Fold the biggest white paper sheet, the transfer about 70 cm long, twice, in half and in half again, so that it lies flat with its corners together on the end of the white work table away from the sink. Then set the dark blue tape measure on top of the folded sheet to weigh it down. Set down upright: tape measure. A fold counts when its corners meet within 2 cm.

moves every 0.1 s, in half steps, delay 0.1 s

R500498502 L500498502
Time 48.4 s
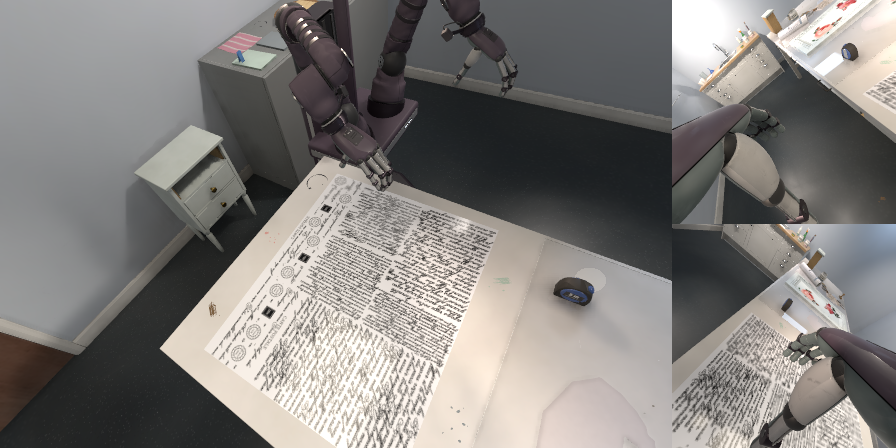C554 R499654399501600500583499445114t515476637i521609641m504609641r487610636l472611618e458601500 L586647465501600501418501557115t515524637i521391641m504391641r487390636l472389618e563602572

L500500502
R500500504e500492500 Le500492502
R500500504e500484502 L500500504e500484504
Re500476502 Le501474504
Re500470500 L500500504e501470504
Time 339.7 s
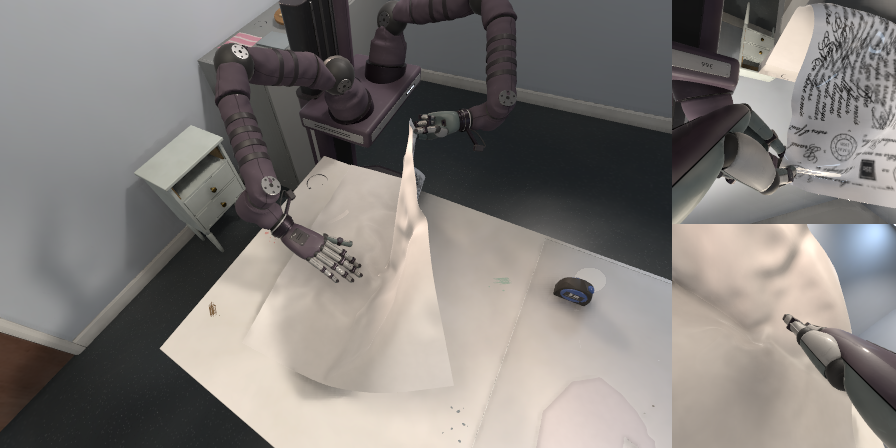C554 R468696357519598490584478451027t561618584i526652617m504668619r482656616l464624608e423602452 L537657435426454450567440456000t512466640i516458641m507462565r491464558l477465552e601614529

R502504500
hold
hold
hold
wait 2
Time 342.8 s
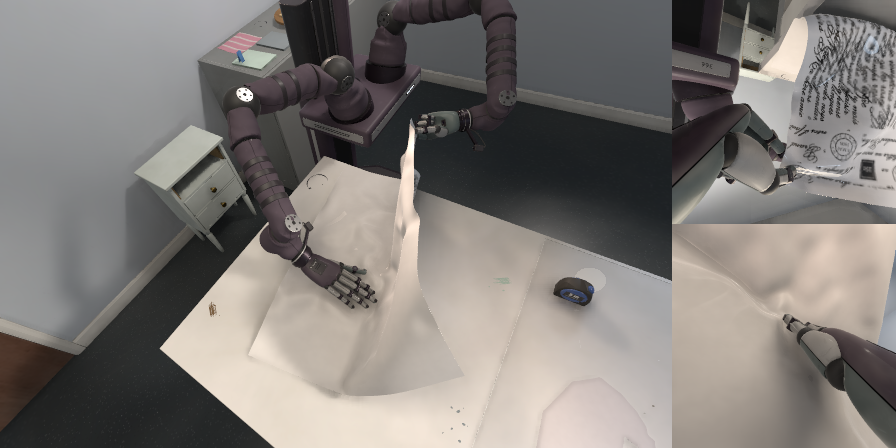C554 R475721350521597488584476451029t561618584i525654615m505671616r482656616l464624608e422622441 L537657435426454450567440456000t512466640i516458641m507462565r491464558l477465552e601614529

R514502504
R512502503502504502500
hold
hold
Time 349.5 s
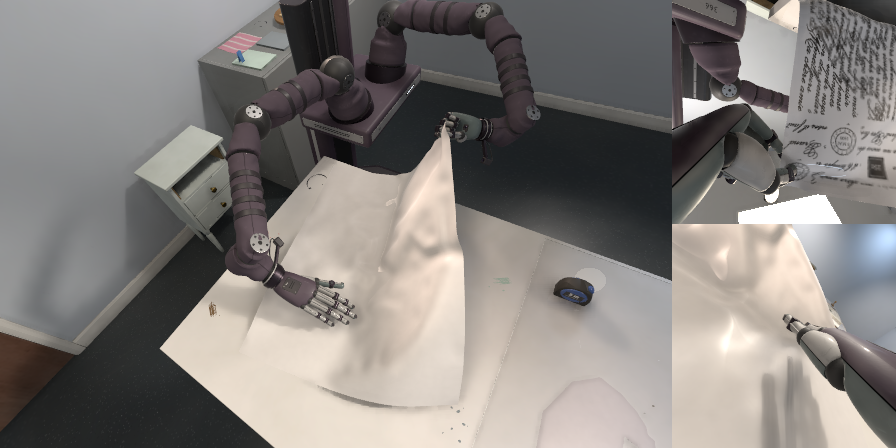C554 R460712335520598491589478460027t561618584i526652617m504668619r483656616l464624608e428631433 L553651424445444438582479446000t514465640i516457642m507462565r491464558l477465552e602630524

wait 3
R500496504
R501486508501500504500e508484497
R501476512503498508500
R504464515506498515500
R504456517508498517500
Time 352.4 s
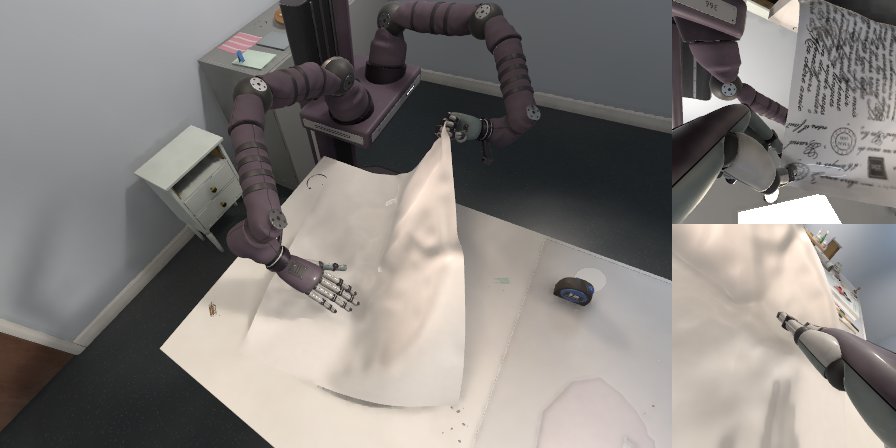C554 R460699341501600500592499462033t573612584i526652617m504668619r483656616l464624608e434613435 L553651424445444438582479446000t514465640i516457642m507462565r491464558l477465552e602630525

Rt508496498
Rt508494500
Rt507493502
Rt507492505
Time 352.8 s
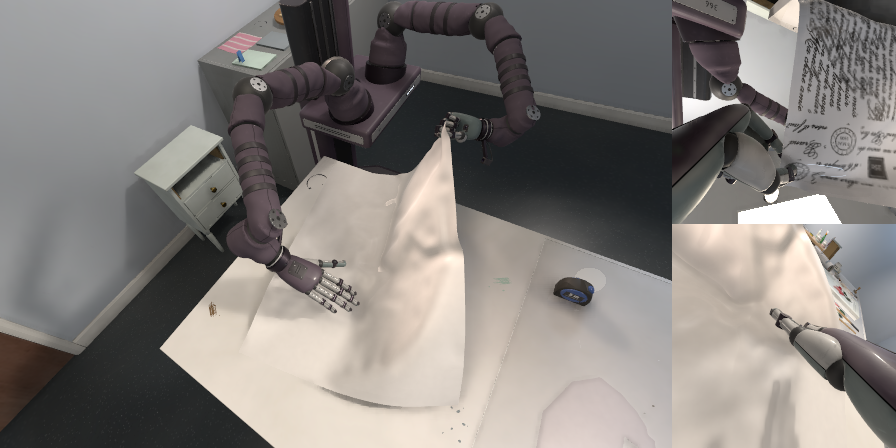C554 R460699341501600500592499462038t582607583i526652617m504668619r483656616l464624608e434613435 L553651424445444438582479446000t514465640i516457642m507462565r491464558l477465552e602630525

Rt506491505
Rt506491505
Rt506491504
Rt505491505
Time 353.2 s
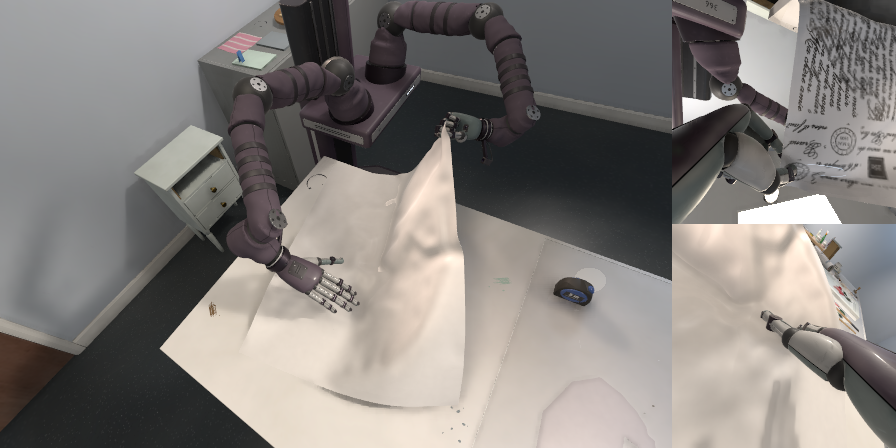C554 R460699341501600500592499462049t590596589i526652617m504668619r483656616l464624608e434613435 L553651424445444438582479446000t514465640i516457642m507462565r491464558l477465552e602630525

Rt505490505
Rt504490505
Rt505491503
Rt504490503
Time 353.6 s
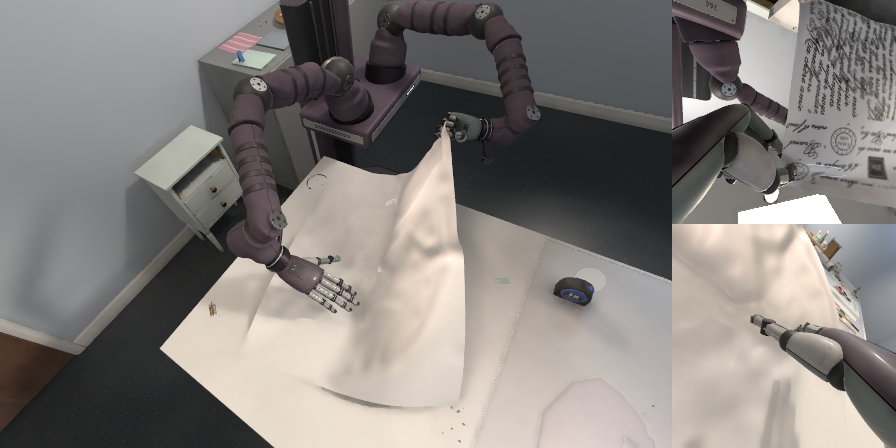C554 R460699341501600500592499462061t597584595i526652617m504668619r483656616l464624608e434613435 L553651424445444438582479446000t514465640i516457642m507462565r491464558l477465552e602630525

Rt504490504
Rt504490503
Rt504490503
Rt503490503
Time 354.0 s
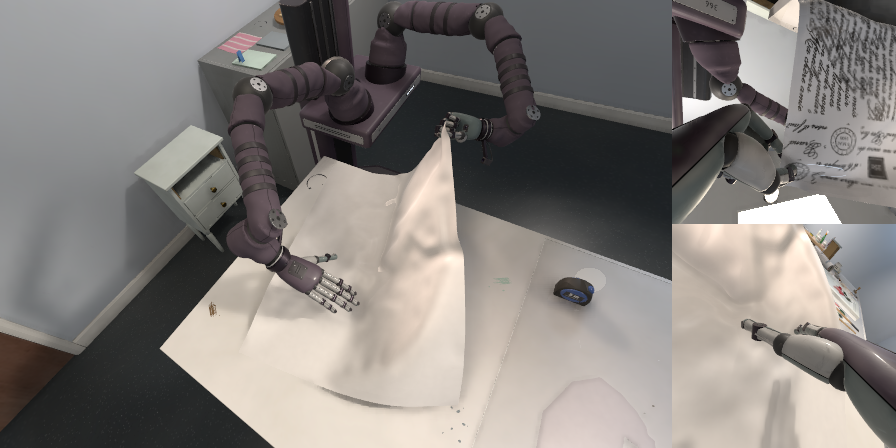C554 R460699341501600500592499462075t602570600i526652617m504668619r483656616l464624608e434613435 L553651424445444438582479446000t514465640i516457642m507462565r491464558l477465552e602630525

Rt503490502
Rt505456506l500503498
R501500504t505454505
R503502504500498500500t504453500l500503498
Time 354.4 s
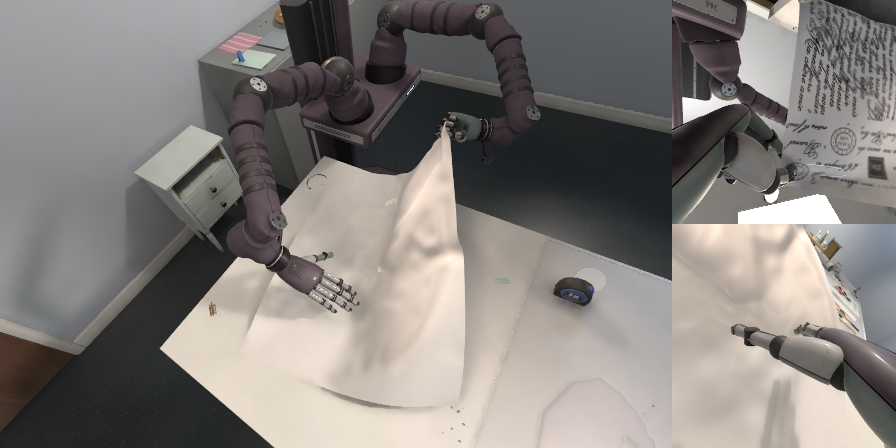C554 R460699341501600500592499462093t607552604i526652617m504668619r483656616l464625608e434613435 L553651424445444438582479446000t514465640i516457642m507462565r491464558l477465552e602630525

R505504507t500455493
R507504509t496456490
R507506509500498500500t494461489
R507506509t492476493
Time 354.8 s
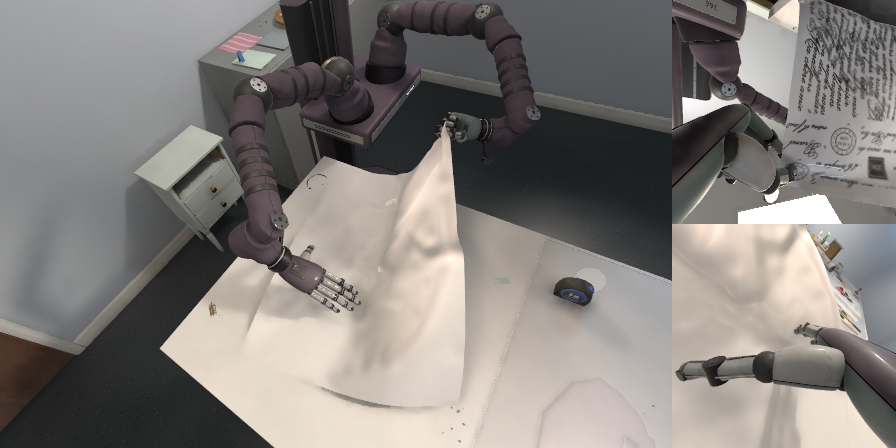C554 R461700342501600500593499463114t608482600i526652617m504668619r483656616l464628605e434613435 L553651424445444438582479446000t514465640i516457642m507462565r491464558l477465552e602630525

R507508509500496500500t491487500
R507508509t482491510
R505506509t479494514
R503504506498498500500t480495513
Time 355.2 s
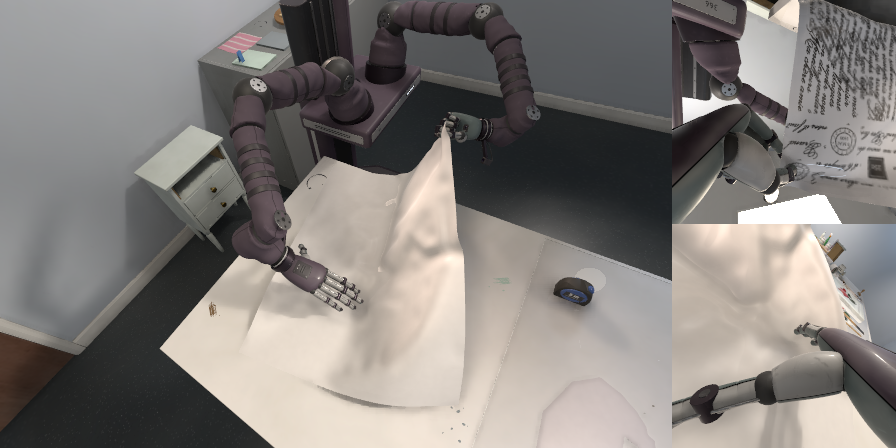C554 R462701343501600500593499464114t597463599i526652617m504668619r483656616l464628605e433613435 L553651424445444438582479446000t514465640i516457642m507462565r491464558l477465552e602630525

Rt479496511
Rt478497510
Rt480497507
Rt478498507
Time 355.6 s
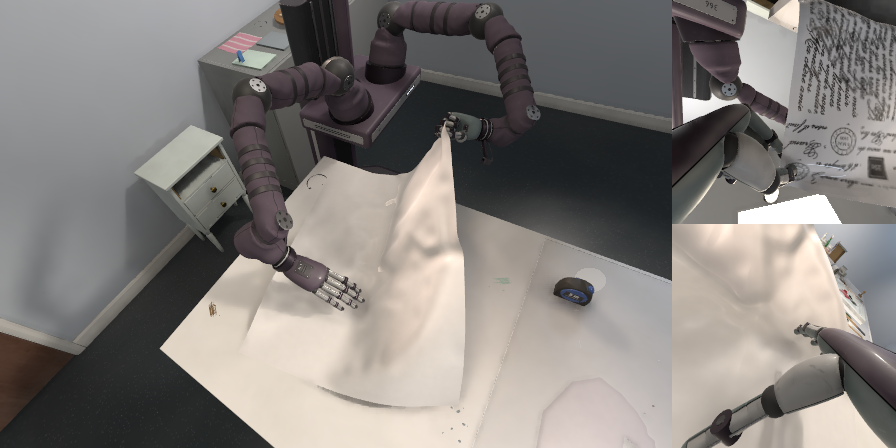C554 R463702343501600499594499465114t568457616i526652617m504668619r483656616l464628605e433613435 L553651424445444438582479446000t514465640i516457642m507462565r491464558l477465552e602630525

Rt477499506
Rt477500505
Rt479500503
R501498504t479501502
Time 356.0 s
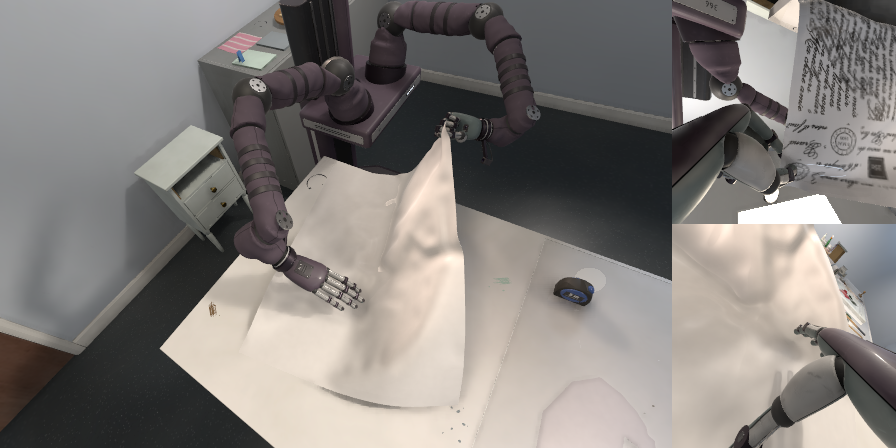C554 R463702343501600499594499465114t535456625i526652617m504668619r483656616l464628605e433614435 L553651424445444438582479446000t514465640i516457642m507462565r491464558l477465552e602630525

R501504504
R500512504
R500520502e505510491
R500526502
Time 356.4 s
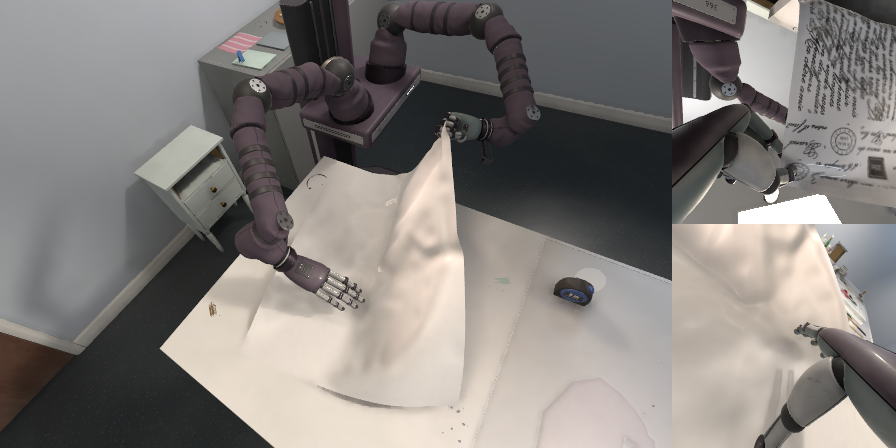C554 R463703343501600499594499465114t518457627i526652617m504668619r483656616l464628605e433614435 L553651424445444438582479446000t514465640i516457642m507462565r491464558l477465552e602630525

R500528502500500502500
R498532504
R500530504
R500530504
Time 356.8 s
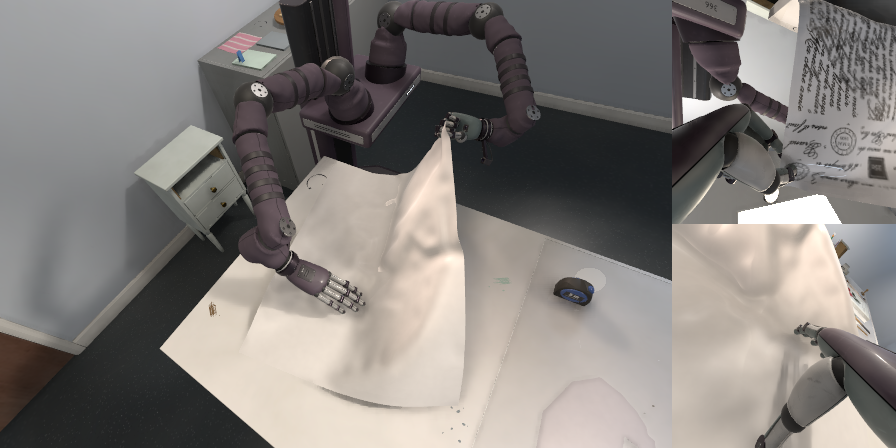C554 R463709343500600500594500465114t518457627i526652617m504668619r483656616l464628605e433617433 L553651424445444438582479446000t514465640i516457642m507462565r491464558l477465552e602630524

R502526502500500500500
R502522502
hold
R500512504500500500500
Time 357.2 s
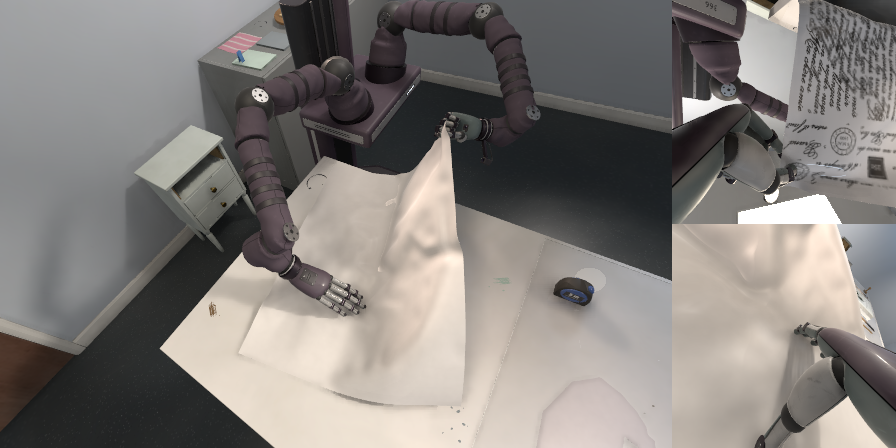C554 R463713343499600500594501465114t518456626i526652617m504668619r483656616l464628605e434618432 L553651424445444438582479446000t514465640i516457642m507462565r491464558l477465552e602630524

R500510504500502498500t499502501
R501508504499504496500t498502502
R501508506499506496500t497503502 L498498500
R501508506499508496500t495505503 L500498500498500498500
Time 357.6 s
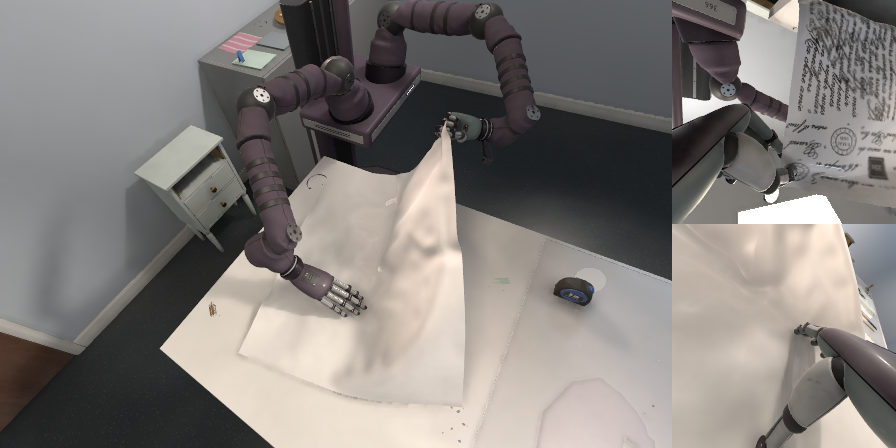C554 R463713343498600500593502464114t517456626i526652617m505669618r483656616l464628605e434618432 L553651424445444438582479446000t514465640i516457642m507462565r491464558l477465552e602630524

R505508507499510496500t494505503 L500500500
R505506507499510496500t494506504 L500500500499500496500
R505506507499510496500t496505504 L500500500
R507508507500512496500t496506503 L500500498498500498500
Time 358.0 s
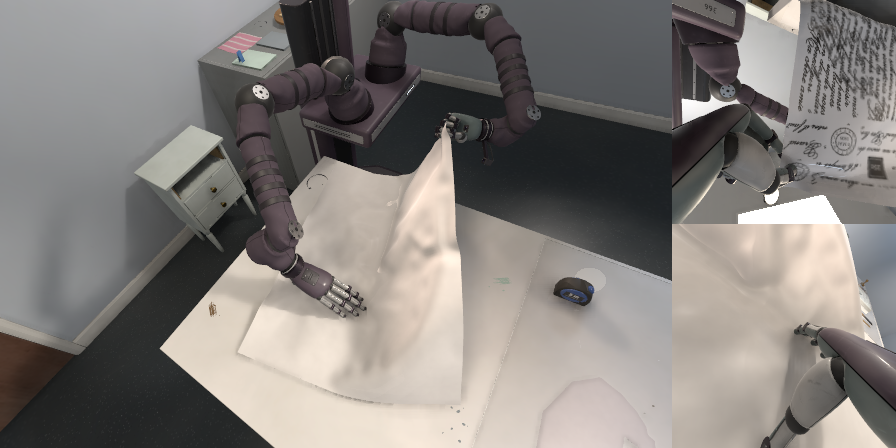C554 R463713343498600500591502460114t510456626i526652617m505669618r483656616l464628605e434616433 L553651423444444439581478446000t514465640i516457642m507462565r491464558l477465552e602631524

R507508507500512496500t497507504 L500500498496500498500
R509508507499512494500 L500500498
R507506507499512496500t503505504 L500500500499500496500
R507506509499512496500t504504503 L500500500498500498500
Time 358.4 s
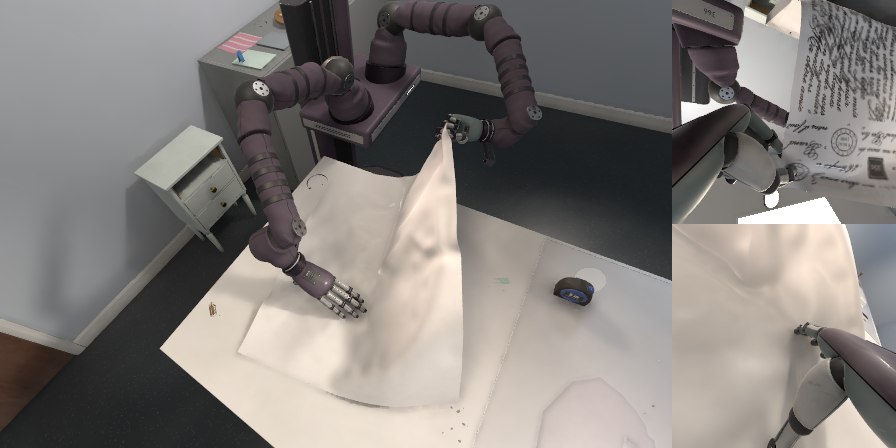C554 R464714344498600500588502453114t502458625i526652617m505669618r483656616l464628605e434613434 L553652423443444439581476447000t514465640i516457642m507462565r491464558l477465552e601631523

R509508509500510496500t504503503 L500500498498500498500
R507508509500510496500 L500500498498500498500
R507506509500510496500t504502503
L498500502498500498500
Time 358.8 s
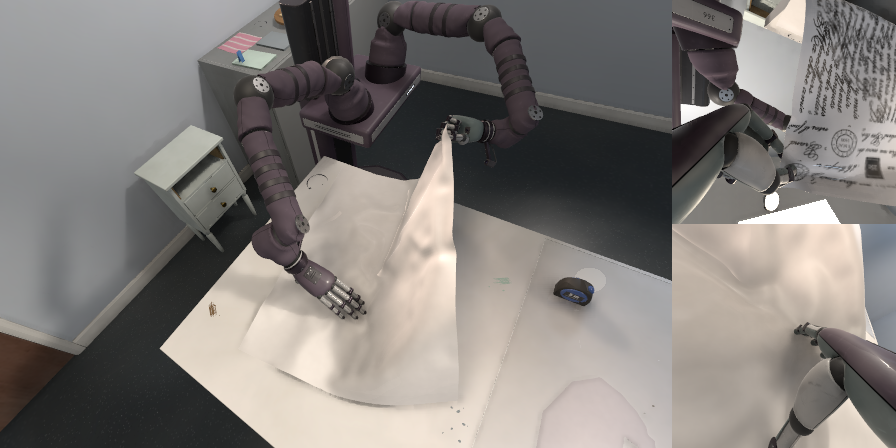C554 R465714344498600500586502449114t501458624i526652617m505669618r483656616l464628605e435612434 L553652422442445440581474447000t513466640i516457642m507462565r491464558l477465552e601631522

Rt505502503
R503506506500504496500t505504504 L500498502
hold
hold
